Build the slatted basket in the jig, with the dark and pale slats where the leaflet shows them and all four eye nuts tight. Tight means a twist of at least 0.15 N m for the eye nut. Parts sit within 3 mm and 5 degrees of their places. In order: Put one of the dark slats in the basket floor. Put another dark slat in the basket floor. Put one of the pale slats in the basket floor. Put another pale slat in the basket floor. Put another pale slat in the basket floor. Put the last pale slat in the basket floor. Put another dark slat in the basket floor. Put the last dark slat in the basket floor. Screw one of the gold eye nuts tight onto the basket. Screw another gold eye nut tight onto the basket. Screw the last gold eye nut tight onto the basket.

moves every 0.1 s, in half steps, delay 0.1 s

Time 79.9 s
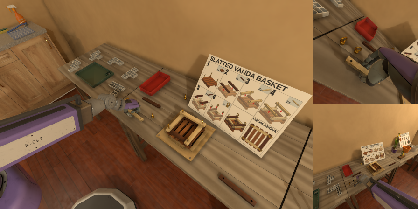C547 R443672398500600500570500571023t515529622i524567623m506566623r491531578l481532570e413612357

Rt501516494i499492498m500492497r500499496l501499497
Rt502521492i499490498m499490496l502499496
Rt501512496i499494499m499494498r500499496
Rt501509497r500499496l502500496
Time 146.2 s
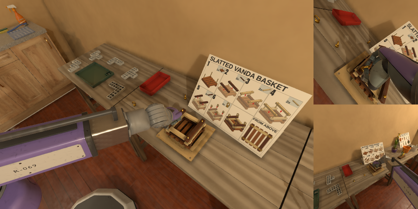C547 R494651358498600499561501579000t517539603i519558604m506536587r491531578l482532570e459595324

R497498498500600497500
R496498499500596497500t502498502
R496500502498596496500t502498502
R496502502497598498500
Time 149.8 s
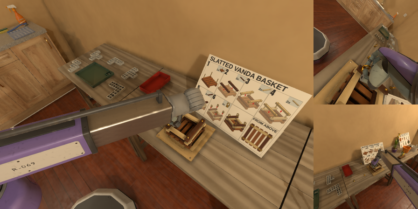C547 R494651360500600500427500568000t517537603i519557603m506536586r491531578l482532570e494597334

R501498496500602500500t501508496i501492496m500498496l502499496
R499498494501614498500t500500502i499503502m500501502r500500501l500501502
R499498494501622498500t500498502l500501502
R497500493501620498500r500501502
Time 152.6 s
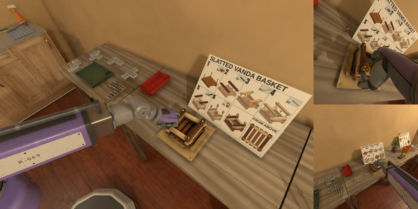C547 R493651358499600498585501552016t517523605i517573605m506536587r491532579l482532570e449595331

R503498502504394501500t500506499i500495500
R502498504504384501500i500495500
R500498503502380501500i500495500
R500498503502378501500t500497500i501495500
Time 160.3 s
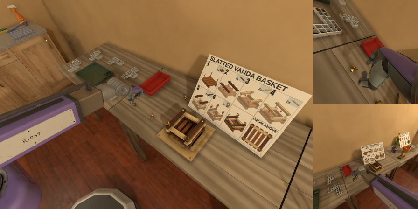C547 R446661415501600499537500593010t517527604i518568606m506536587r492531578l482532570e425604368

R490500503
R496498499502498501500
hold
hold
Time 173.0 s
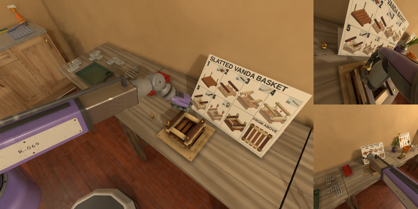C547 R512650378499600501598501478000t517537605i519558604m506536587r491531579l482532570e465595364

R500500500497620500500t500503498
R499498502497616500500i500498498m500500499
R500498503497604500500t502507496i502492496m500499497r500499497l501499498
R499498502497560500500t502506496i501494496
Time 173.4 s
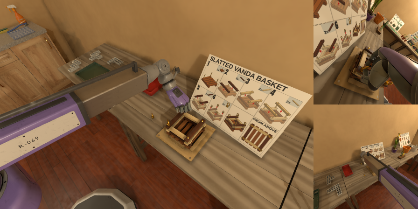C547 R511651379500600501557501418000t515536605i518561605m506536587r491531579l482532570e472596379

R501498498497490500500t502499499i500502500m500499499r500500498l501500499
R502498494499428502500t501490500i498512502m500500502r500501501l500501501
R502496494499396502500t501486501i498515503m500501502l500501502
R502498497500384500500
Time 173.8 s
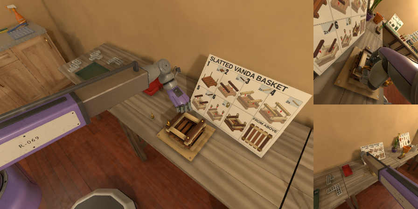C547 R512651378499600500578501437007t517529604i518567605m506536586r492531578l482532569e470596376

R501498498501380498500t500494500
R500498497501382498500
R501498498504388498500
R504496498504394498500
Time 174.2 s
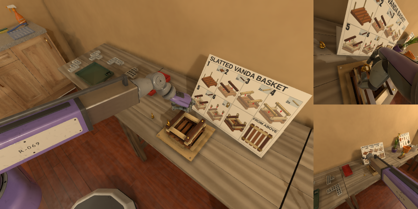C547 R512651379499600499599501517015t517524604i517572605m506536586r492532578l482532570e466596356

R504496498503398500500
R503496500503398500500t500501500i500499500
R503496500503394500500t500504500i500496500
R502496501504386501500t500505500i500495500
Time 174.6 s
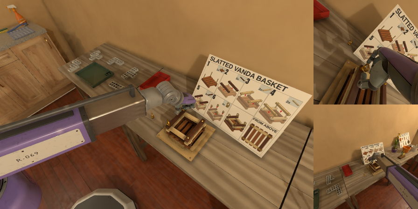C547 R513651378500600498568501574015t517524604i517571605m506536586r492532578l482532570e474596345

R502496504504380501500i500495500
R502496504503378502500i501495500
R500498503503380502500t501502500i501495499
R498498503503380502500i501495499
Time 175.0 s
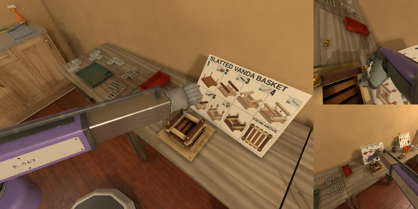C547 R513651379501600499487501599007t517529604i518565605m506536586r492532578l482532570e494596341

R498498503500388503500t500503500i500495499
R498498503499400502500t500503500i501495499
R499498502500432503500t500504500
R497498500500470503500t500504500
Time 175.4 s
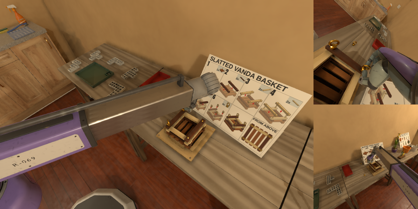C547 R513651380501600501423500563001t518532604i519559604m506536586r492532578l482532570e513597353

R498498499t500504500i500499500
Rt500504500
Rt500500499i500499499
R498498499500526500500i499500500
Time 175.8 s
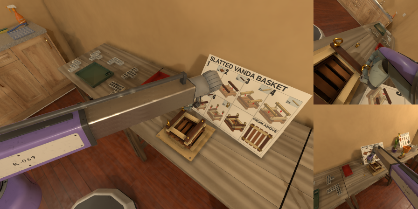C547 R513651380500600501418500558000t518537605i519558604m506536586r492532578l482532570e515597356

R500498497500564500500t500502500
R501498496500594500500t500503498i500497498m500500499r500499499
R499498494500610500500t500507496i501494496m500498496r500499496l501499497
R499498494500618500500t500501499i500501500m500500501r499500500l500500501
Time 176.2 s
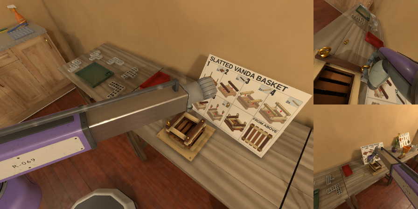C547 R513651380499600499466500594000t517538603i519556603m506536585r492531577l482532569e504597345

R496496495501620498500r500500501
R497496493500620497500t500498503i499503502
R495498494500620497500
R495498496501614496500t501498503
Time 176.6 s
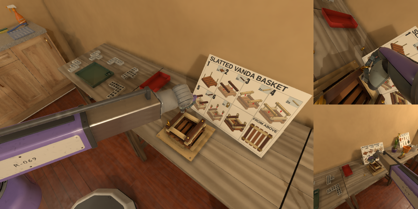C547 R513651379498600499551502586000t516540603i519558604m506536587r492531579l482532571e481596342

R495498496501606496500r500500499
R495498496500602497500t502497503
R497500498500602497500
R496500499500606497500i500499500
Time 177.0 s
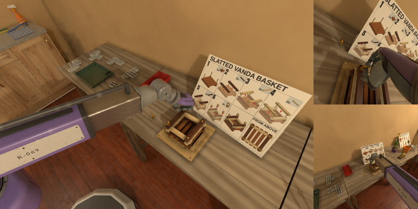C547 R512650378498600500594501535000t517539604i519559604m506536587r492531578l482532571e469595349

R496500499498610499500t502497502
R497500500497616498500
R496500502496620499500i500499499
R495500504497618500500
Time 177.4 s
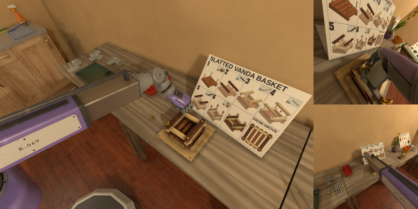C547 R511650378499600501584501446000t517538604i519558604m506536587r492531578l482532571e468596373

R496500505497608500500
R498500503497586500500t502496502i500501500
R500500503497520500500t502492503i499505501
R503500500497450500500t501488502i498510501
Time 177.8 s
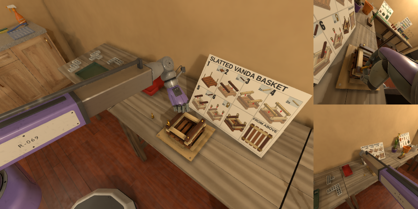C547 R511650379500600501545501411000t517535604i519560604m506536587r492531578l482532571e477596384

R502500497499404502500t501485501i498512501
R502500494500388500500t499491498i499510500
R501498496501380498500t498497498i499505500
R502498497501378498500
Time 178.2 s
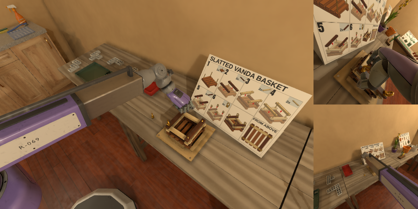C547 R512651378499600500595501468017t518522605i517572605m506536587r492531578l482532571e466596368

R504496498501386498500
R504496498504392498500
R502498497504396498500
R502498497503400500500
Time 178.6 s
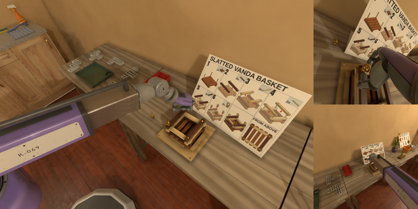C547 R512651378499600499589501546016t517523604i517572605m506536587r492531578l482532571e469596349

R503498500503396500500t500503500i500497500
R500496503503390500500t501505500i501495500
R500496503504382501500
R500496503503380502500t501503500i501495500
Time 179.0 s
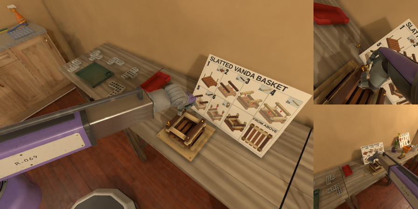C547 R513651379501600498539501592011t517526604i518569605m506536587r492531578l482532571e480596342

R500496503503380502500t500502500i500495500
R499496504503380502500t500502500i500495500
R499498502500382503500t500503500i501495499
R499500502500394503500t500503500i501495499
